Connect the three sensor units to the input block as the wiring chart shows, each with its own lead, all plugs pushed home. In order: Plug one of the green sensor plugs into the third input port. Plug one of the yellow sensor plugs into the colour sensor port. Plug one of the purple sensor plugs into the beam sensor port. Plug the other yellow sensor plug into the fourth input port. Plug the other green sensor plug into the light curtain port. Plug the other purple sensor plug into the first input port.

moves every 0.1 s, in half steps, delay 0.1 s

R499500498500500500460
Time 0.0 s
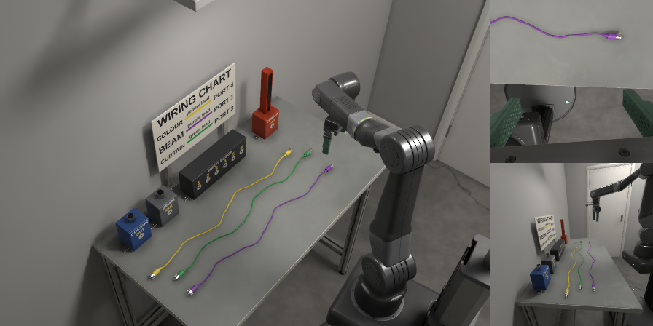C548 R578823568500600500554500584110e603740482

R494500494500498500460
R485502488500496500460
R465510474501490502500
R442518457501480504460
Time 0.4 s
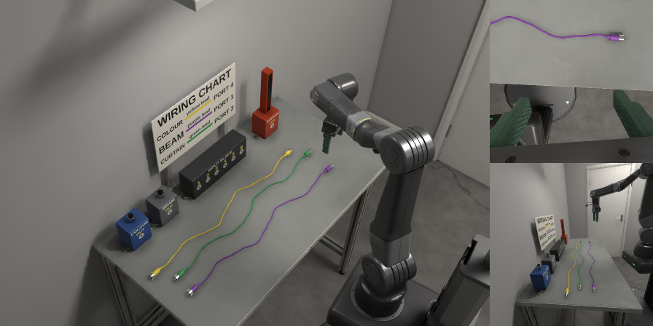C548 R576823566500600500552500585079e602740481

R420524442504474505466
R407528431504470505500
R402530429502470506500
R400530430500468506500
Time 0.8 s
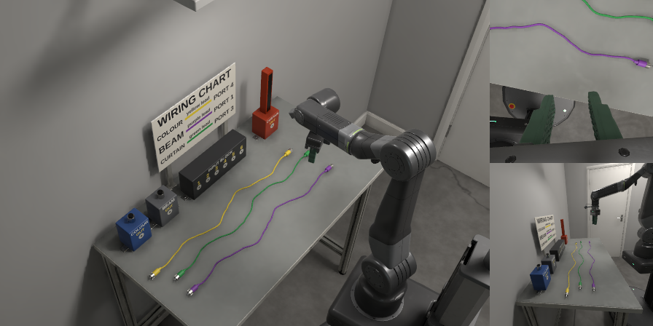C548 R558829554497600502535499594036e602740476

R401530431501468508500
R400532430501468508500
R400532430500468506500
R403532431500468506500
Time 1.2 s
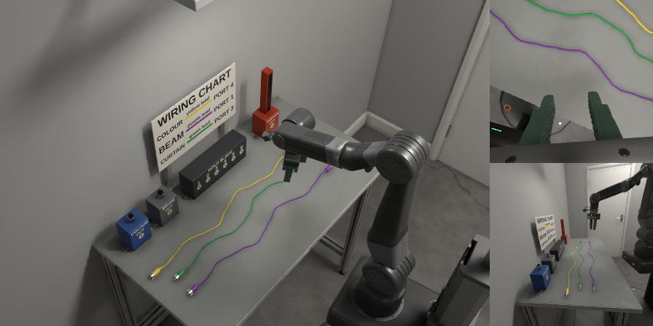C548 R537836539492600501512500599036e599740475

R403532431498468507500
R402534429499468509500
R400536430499468509500
R398538430498468507500
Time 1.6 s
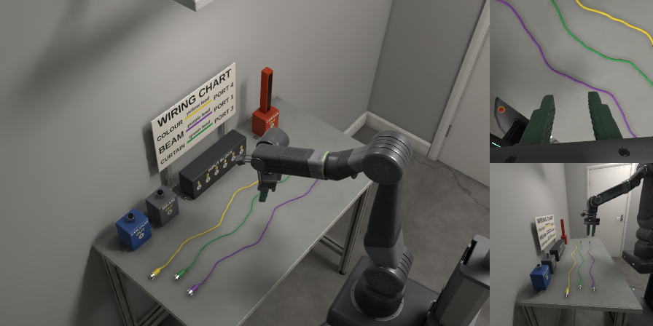C548 R519842526489599499491500600036e590741476

R399538432498468507500
R401540431496468508500
R404542433496468508500
R404544433498468507500
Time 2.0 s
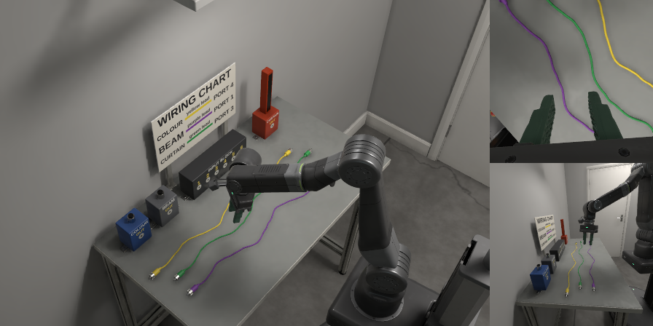C548 R495852510485599494465500594036e576745476

R404546433496470508500
R406548434496470506500
R409552437496468506500
R412556438496468506500
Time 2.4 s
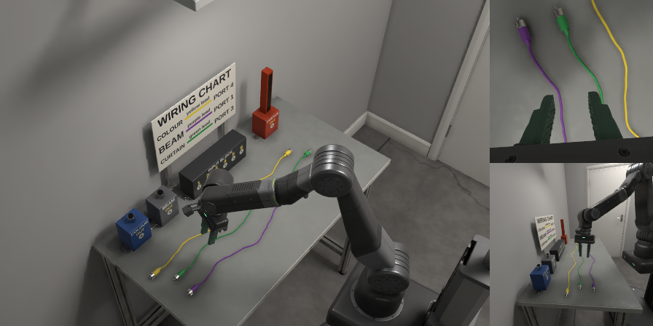C548 R477860497483598489447500585036e559752474

R419562446496470506500
R432564454496472506500
R452554468498478505500
R472536482497488503500
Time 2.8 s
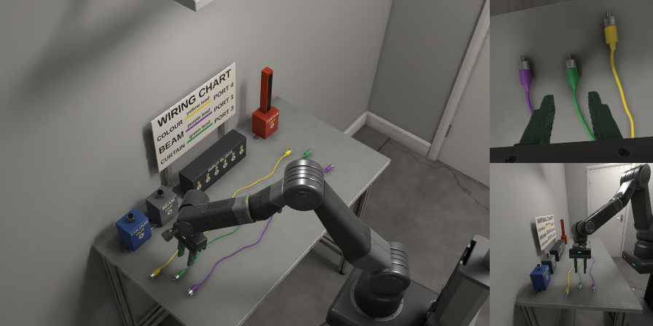C548 R458875484483597482428500570036e542763472

R490518495499494503500
hold
hold
hold
hold
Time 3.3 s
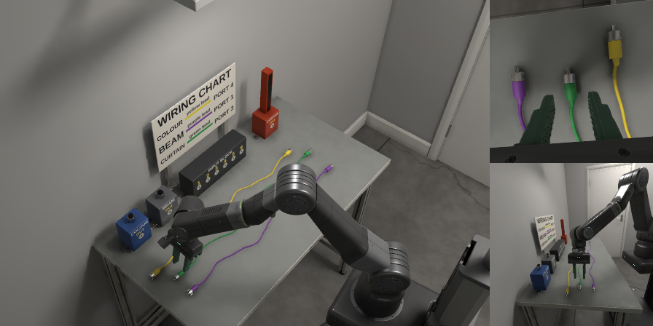C548 R455879483483597481425500566036e538767472

hold
R504498501
R505496502
hold
R503498501
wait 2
R501502497
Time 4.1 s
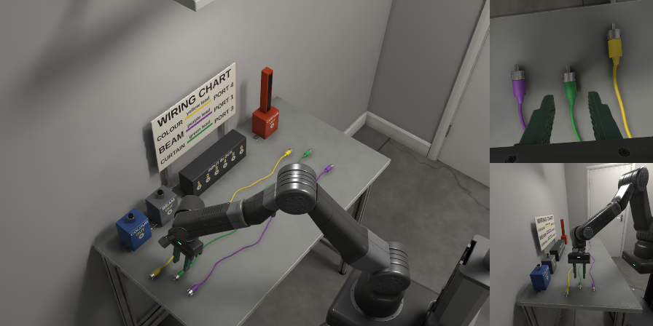C548 R456879483483597481425500567036e538767472

R501508496498498501500
R498516494
R495524493500496500500
R495528493
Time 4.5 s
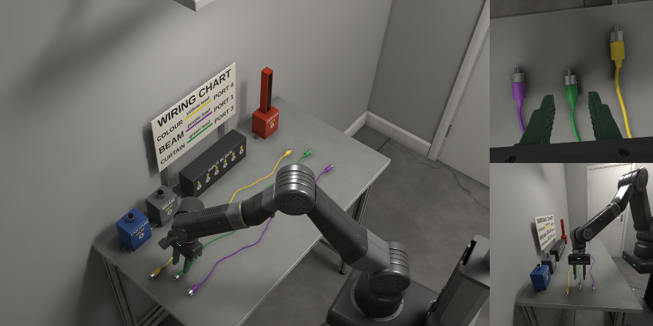C548 R455881482483597480425500566036e537768472

R498530494
R501528496
R501524497500498500500
R502516499
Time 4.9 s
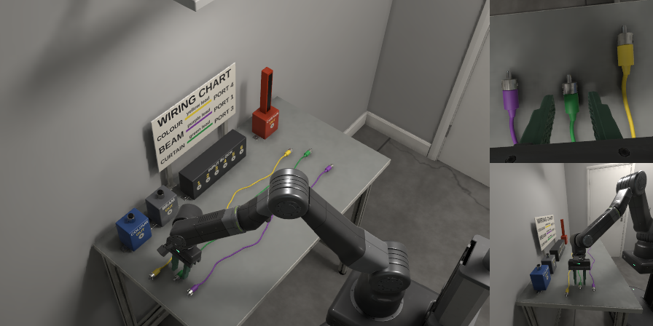C548 R454887481484597480424500565036e533772471

R503510501
hold
R503500501
R503500501500500500464
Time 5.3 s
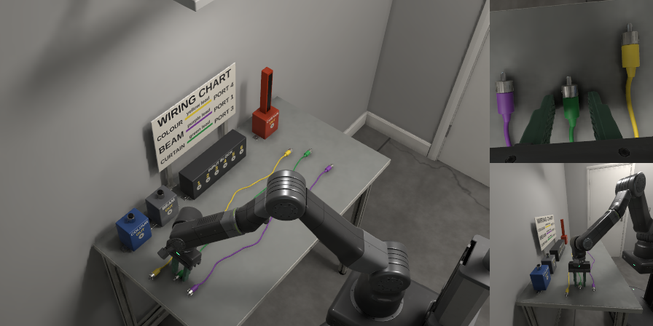C548 R454890481484597480423500564036e532773471

hold
hold
hold
hold
hold
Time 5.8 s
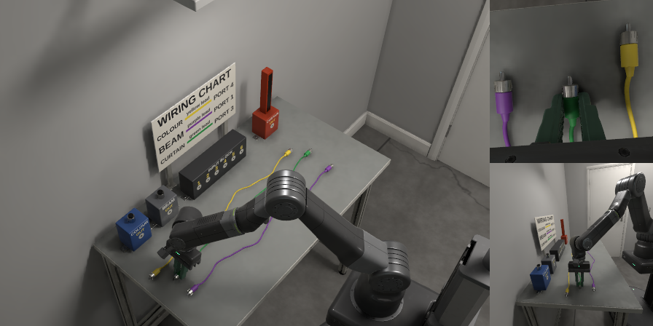C548 R454890481484597480423500564015e532773471

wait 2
R504488501
R508474504
R516450522501504502500
R528434543501510502500
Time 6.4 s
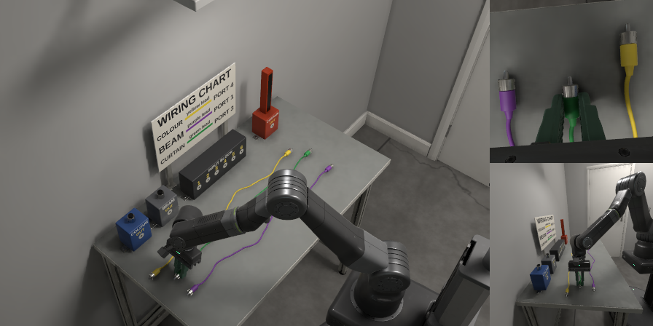C548 R455888481484597480423500564015e533772471

R545436571500526500500
R557452588499540498500
R560470591500550500500
R556480584500556500500
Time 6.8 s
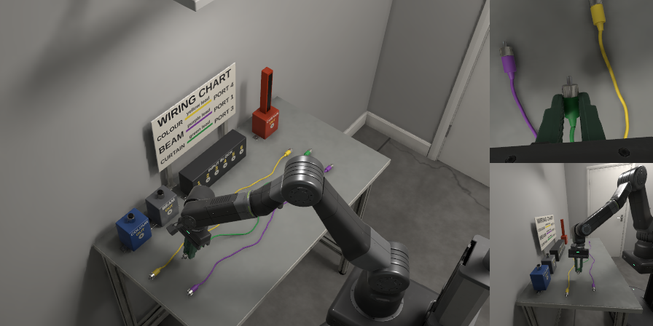C548 R463876495480597483436500577015e544763477

R553488581500558500500
R553492581500560500500
R553494583502560499500
R551492584502558499500
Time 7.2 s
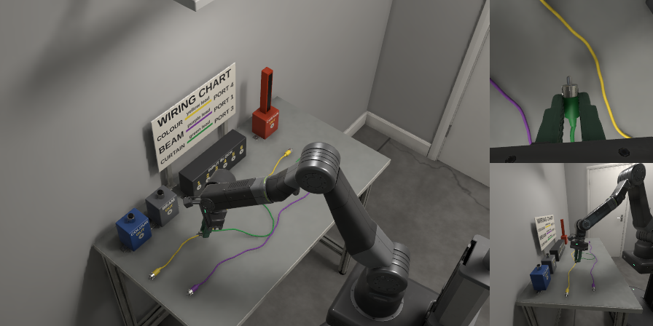C548 R474873512475596492474501596015e552758482

R549496582502558499500
R549498582500558500500
R545500584500558500500
R544502588500558500500
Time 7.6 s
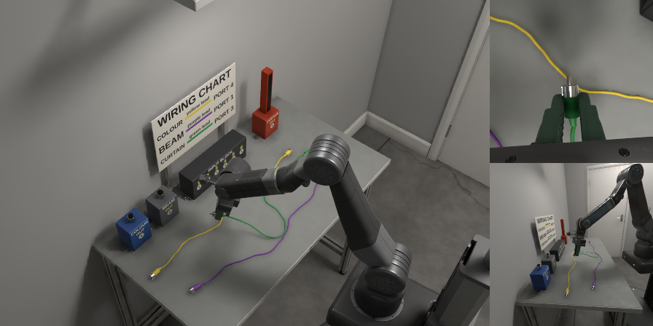C548 R483873528474597503511500599015e557755487

R539504597502556499500
R535506602502552499500
R521510605500540500500
R509514601500526500500
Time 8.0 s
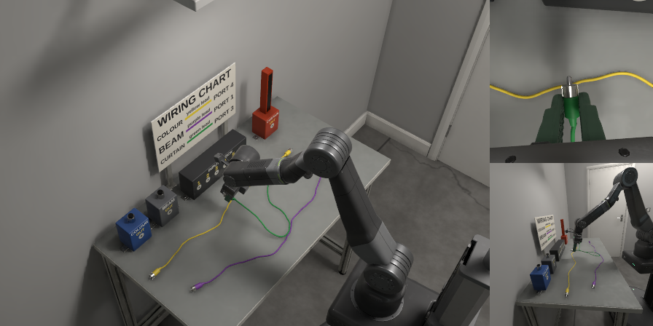C548 R493874551478597514555500584015e558757495

R493516586
R480514562502504499500
R479510537
R483506519
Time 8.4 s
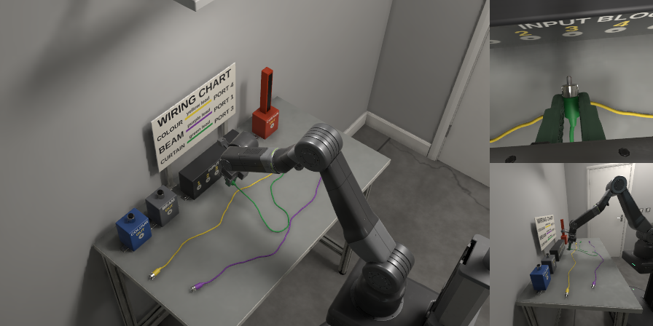C548 R492877569480597516565500576015e553764505

R492502507
hold
hold
hold
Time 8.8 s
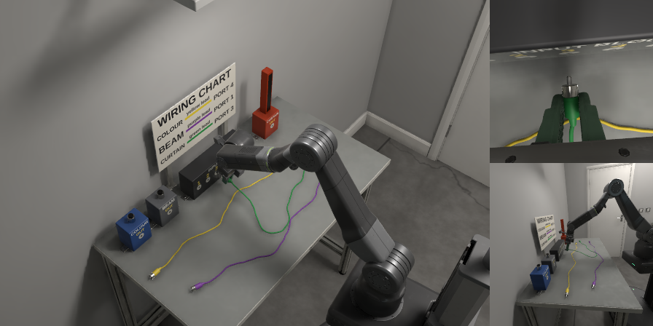C548 R489878572481597516565500576015e551767507

hold
hold
R501498496
hold
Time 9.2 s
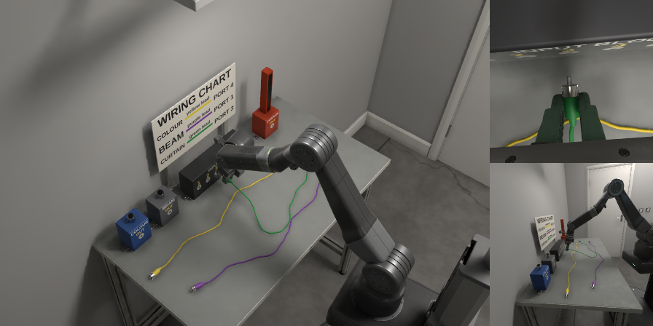C548 R490878572480597516565500576015e551767507

hold
hold
R499500503
R496502506
R493504511
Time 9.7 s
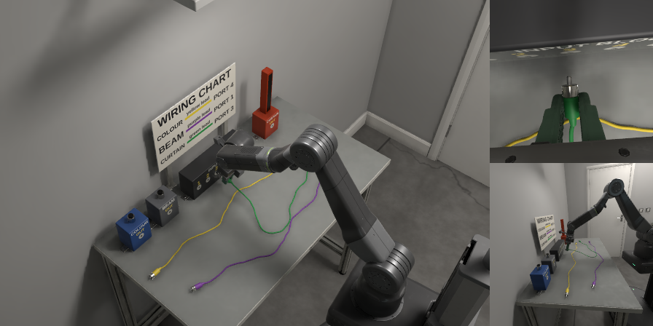C548 R489878572480597517565500576015e551767507

R490504514
R488504515
R490502512
R489500510
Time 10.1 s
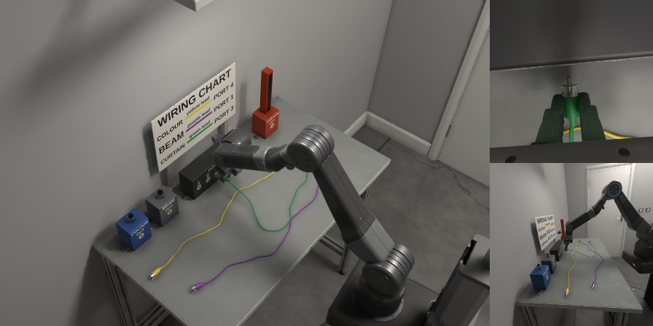C548 R487879575481597516565500576015e549769509

R490500508
R490498508
R490498508
R486498509
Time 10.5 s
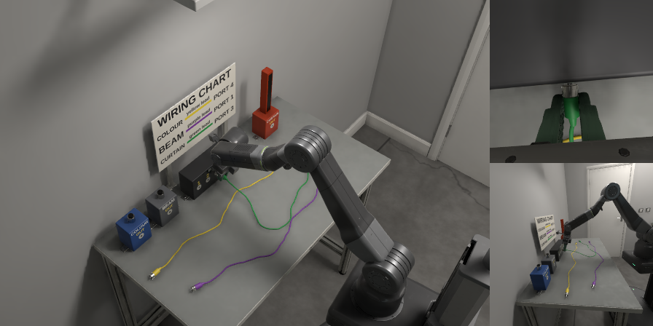C548 R485880577481597516565500576015e548771510

R487498511
R488498509
hold
R500498500
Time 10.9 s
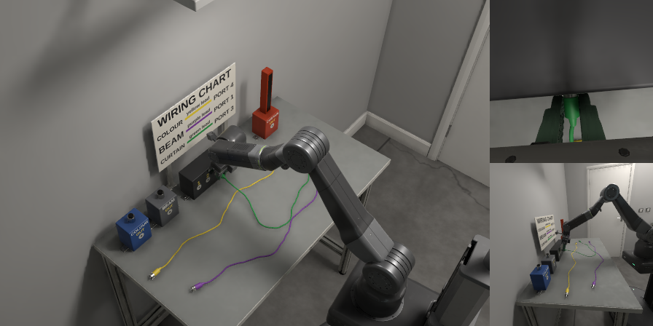C548 R484880578481597516565500576015e547773511

R505498496
hold
hold
R505498496500500500517
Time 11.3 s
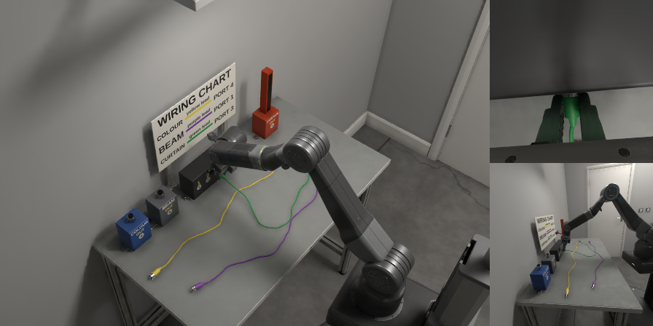C548 R484880578480597517565500576015e547772511

hold
hold
hold
hold
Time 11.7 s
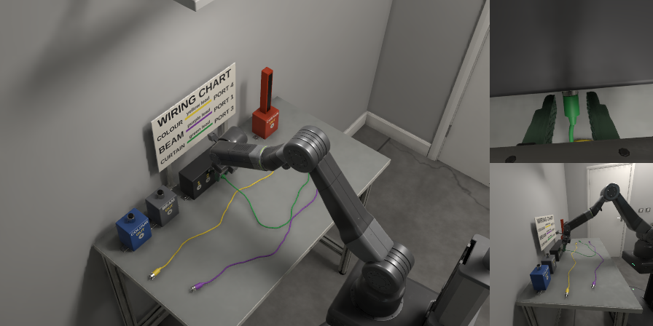C548 R484880578480597517565500576032e548772510

hold
R505488496500500500504
R509476490
R519454470
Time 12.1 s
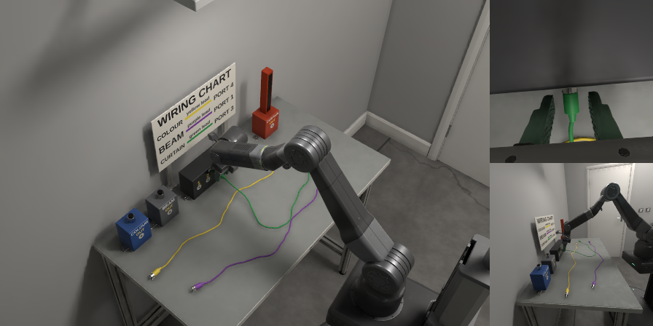C548 R485878577480597517565500576036e548771510

R525442446500498500500
R514446414500490500500
R493464392500482500500
R469480384500470500500
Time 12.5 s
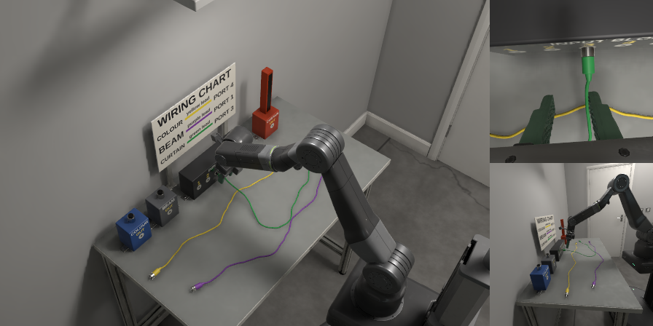C548 R487868563479597516561500579036e555762502

R452490385500458500500
R443496389500450500500
R437498391500444500500
R435500391498442501500
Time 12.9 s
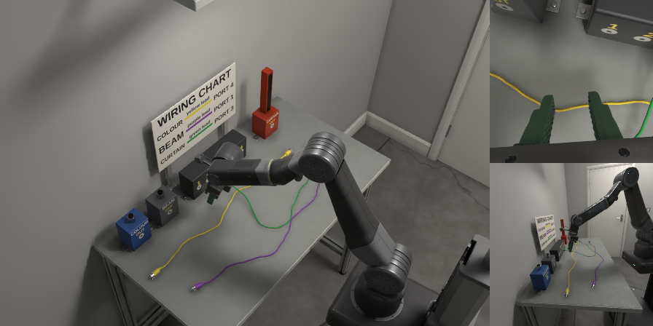C548 R477866539475596509533499594036e555758490

R432502395498442501500
R430504395500442500500
R430508395500442500500
R429512398498442501500
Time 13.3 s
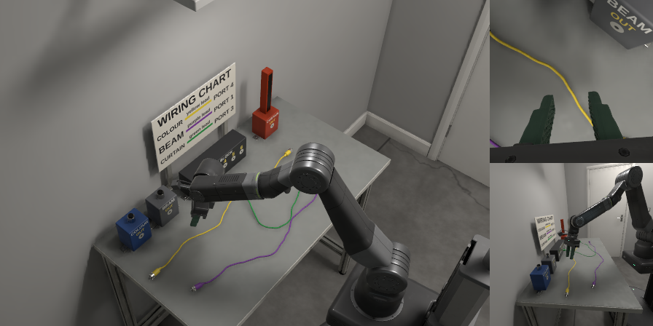C548 R462867517474597498490499600036e548761483

R427518403498442501500
R428524405498442501500
R430532406498442501500
R439542418500448500500
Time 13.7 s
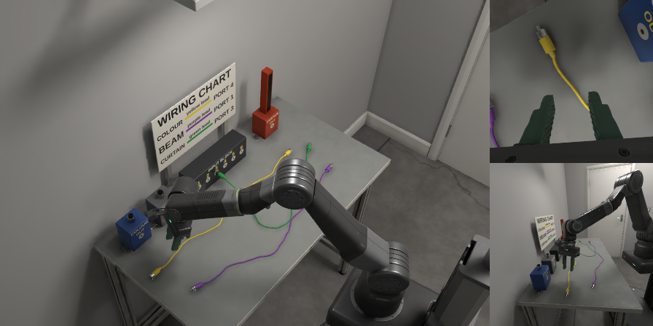C548 R446872496478597487449500586036e537768477

R449546435501454502500
R469536460499468503500
R485522482498484501500
R497510497498494501500
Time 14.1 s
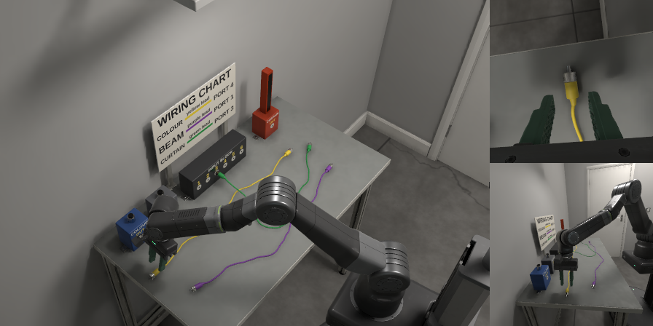C548 R436880484482597482427500569036e526780472

R502502499
hold
hold
hold
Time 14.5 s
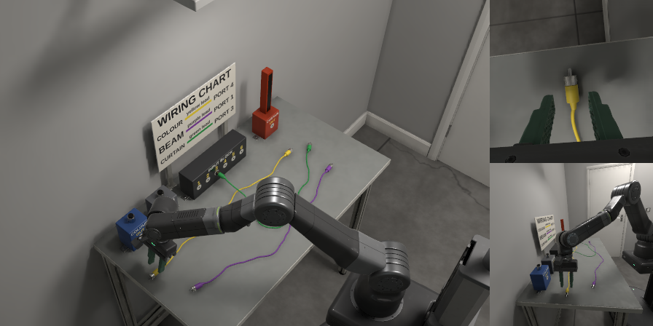C548 R436881483483597480426500567036e525781472

hold
R503498503
hold
R503498503
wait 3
R499508498500498500500
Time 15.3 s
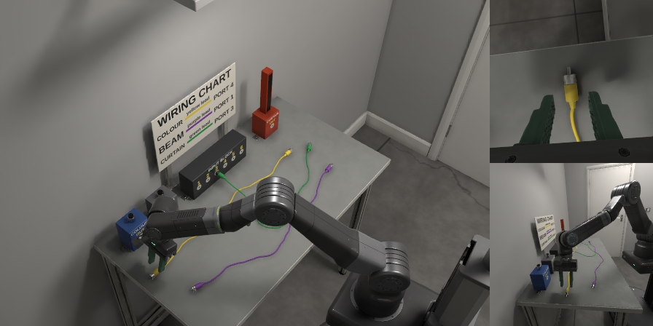C548 R436882484483597480426500567036e525781473

R498518494
R495526493501496502500
R495528493501496502500
R498526494
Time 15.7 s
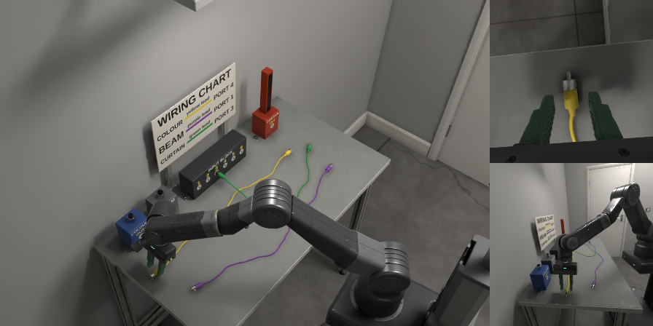C548 R435886483483597480424500565036e524783472

R499520496500498500500
R502512499
hold
R503500501
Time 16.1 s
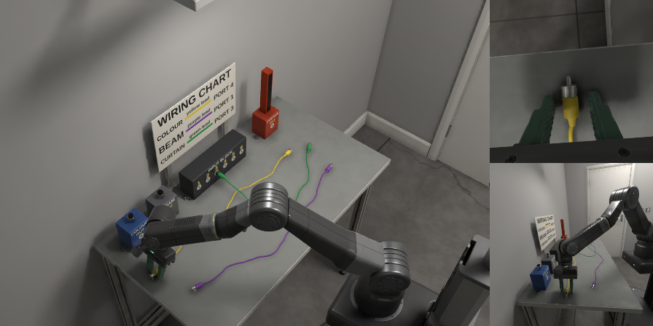C548 R434890482483597480423500564036e522786472

R503500501500500500464
hold
hold
hold
hold
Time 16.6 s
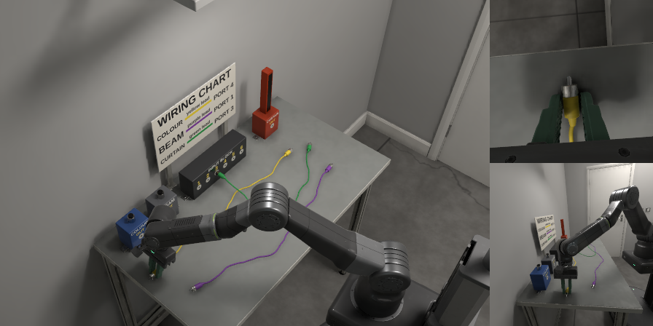C548 R434890482483597480423500564016e522786472

hold
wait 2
R502488499
R503474501500504500500
R507452502500518500500
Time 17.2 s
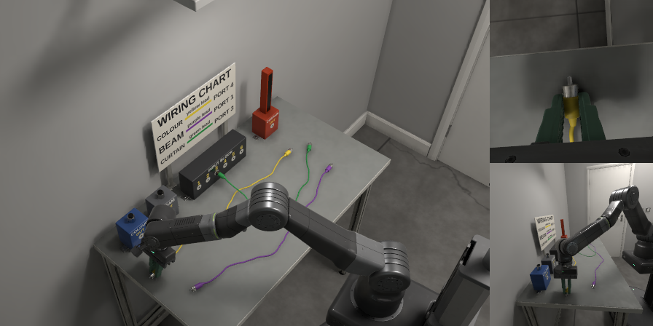C548 R434889482483597480424500565015e522786472

R511442502500532500500
R512446504501548502500
R513460506500558500500
R513470508500562500500
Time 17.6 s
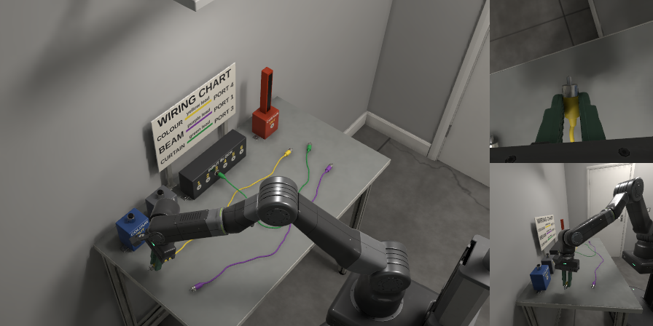C548 R436879483478597486444500583015e527778471

R517474511500562500500
R520478514500562500500
R519484519500562500500
R513494525500562500500
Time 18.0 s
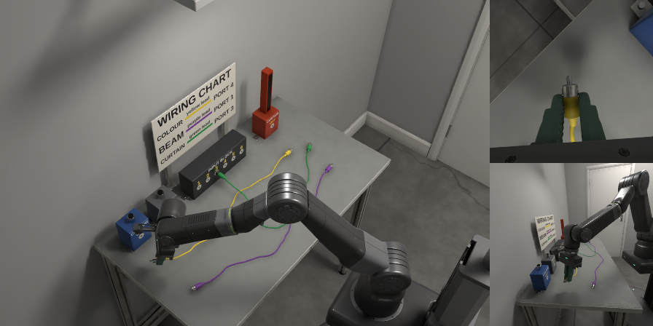C548 R439874485474597495481500598015e533772468

R506500530500564500500
R498506529500564500500
R491508529500562500500
R484512531500562500500
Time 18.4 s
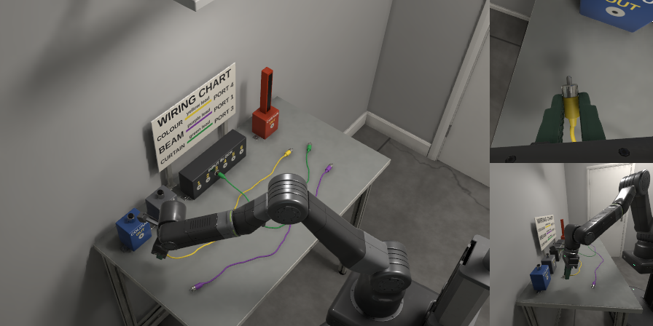C548 R439874491476597508533500594015e533772468

R477514536500560500500
R466516540501540502500
R460516542501518502500
R468512535
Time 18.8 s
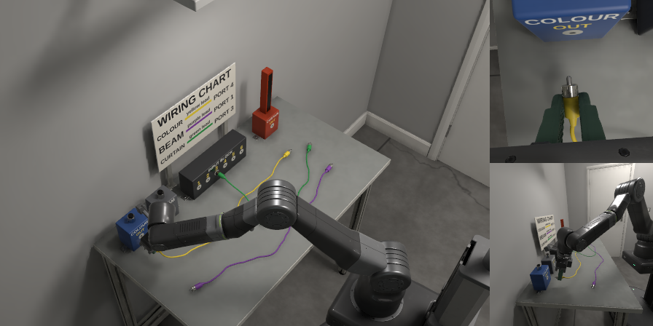C548 R433878499480597516564500577015e526779469

R480508522
hold
R501498502
hold
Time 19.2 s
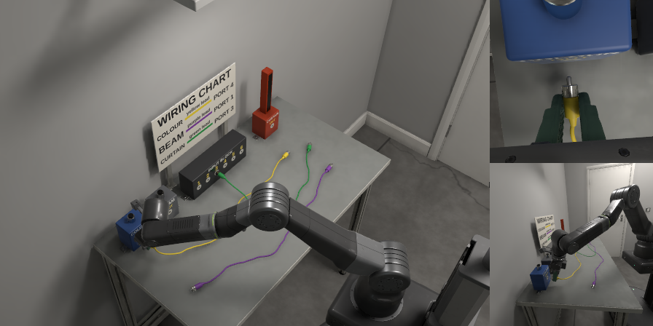C548 R429880503480597517564500577015e522785471

hold
R499498504
R495498510
R493498515
R491498516
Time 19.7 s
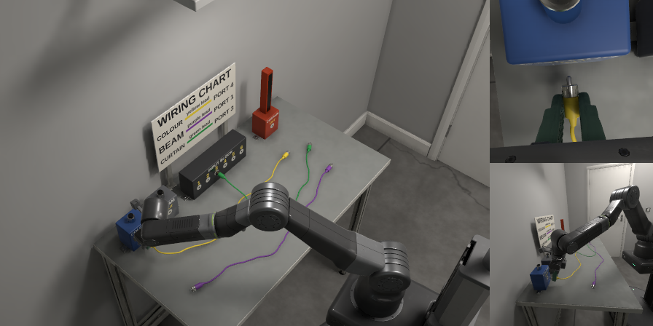C548 R428880503480597517564500577015e522786472

R492498513
R491496512
R491498512
R490498512
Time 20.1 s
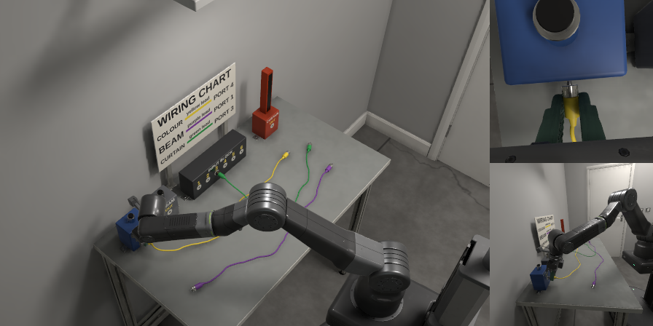C548 R426880506480597516564500577015e520788473

R488498513
R486498514
hold
hold
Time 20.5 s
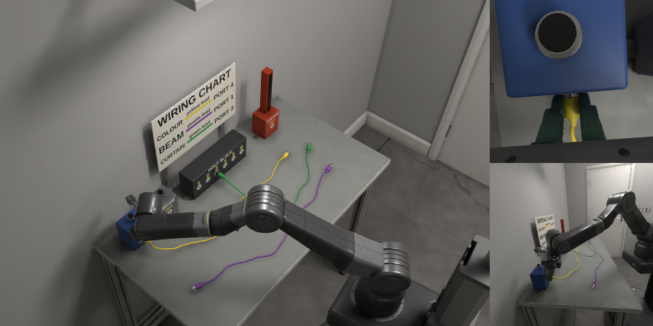C548 R424880508481597516564500577015e519791474

R497498503
R504498499
hold
R504498501
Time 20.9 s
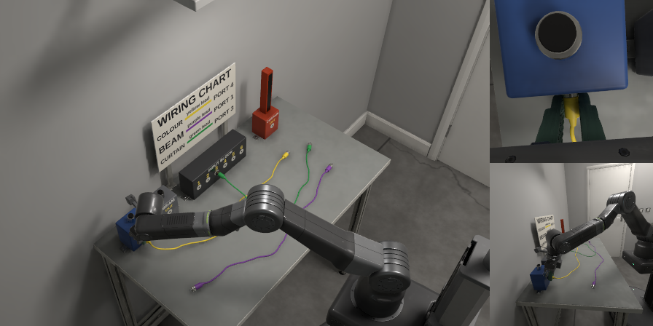C548 R424880508480597516564500577015e519790474

hold
hold
R504498501500500500517
hold
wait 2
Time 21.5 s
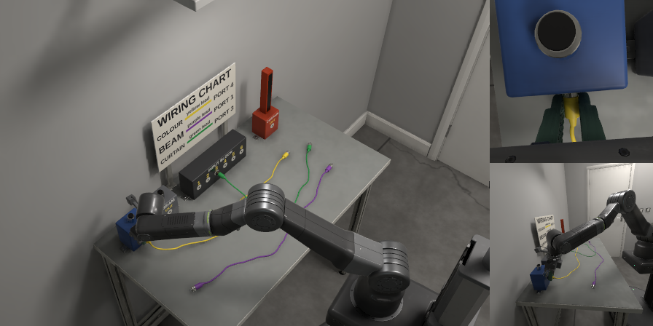C548 R424880508480597517564500577015e519789474

hold
hold
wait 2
R506488498500500500504
R512476491
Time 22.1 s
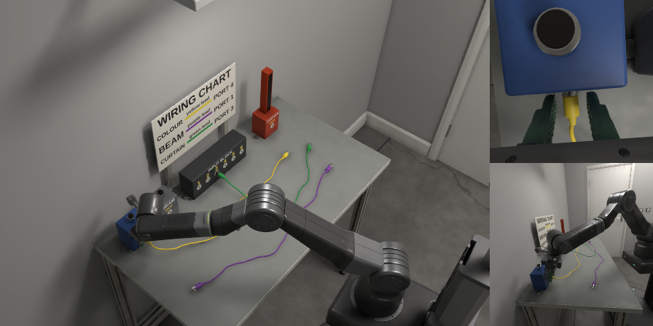C548 R425880508480597517564500577032e520789474

R528454477
R550440463500496500500
R570442447500480500500
R580458437500462500500
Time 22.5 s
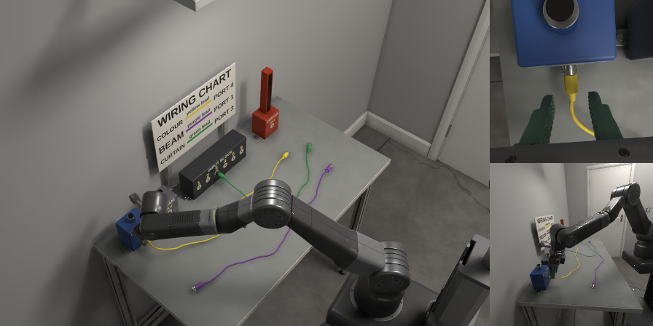C548 R430872503480597516563500577036e526781471

R578478440500450500500
R572490446500442500500
R569500450499440498500
R568506452499440498500
